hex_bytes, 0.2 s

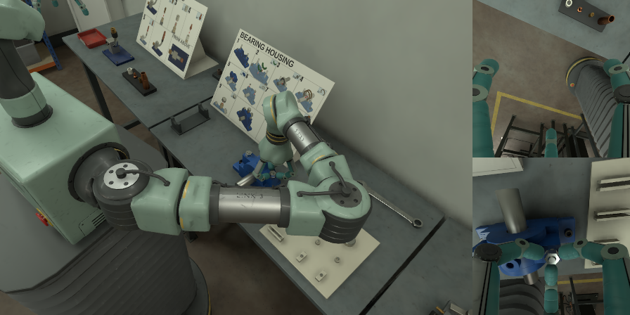R 104 711 568, 0 100 0, 7 0 -100, 22, tips 0 -19 132, 17 10 133, -17 10 132. L -584 468 1065, 0 100 0, 100 0 4, 142, tips 0 82 147, 71 -41 147, -71 -41 147. Base. Camera 792, 0 75 67, 100 0 0

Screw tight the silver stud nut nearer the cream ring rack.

800800800800800800E958008218007E67EC80081A7F3800800800800800800800000800800800800800800800800800800800800
